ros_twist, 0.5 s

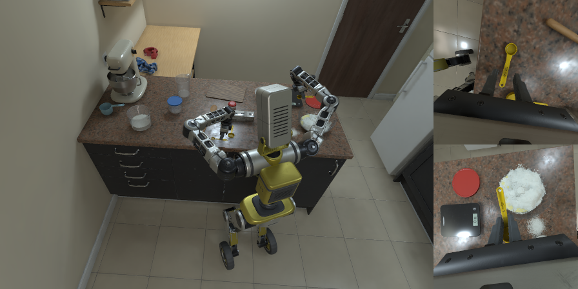R 482 -481 222, -10 -46 -88, -98 21 0, 12. L 460 93 39, 6 15 -99, 93 -37 0, 33. Base. Camera -587 522 1213, 62 -24 -74, -32 -95 3

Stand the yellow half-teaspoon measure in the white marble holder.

right_twist: {linear: {x: 0.000, y: 0.000, z: 0.000}, angular: {x: 0.00, y: 0.00, z: 0.00}}
right_gripper: {position: 0.000}
left_twist: {linear: {x: 0.020, y: 0.047, z: 0.020}, angular: {x: -0.96, y: 0.39, z: 0.00}}
left_gripper: {position: 0.033}
cmd_vel: {linear: {x: 0.000, y: 0.000}, angular: {z: 0.000}}
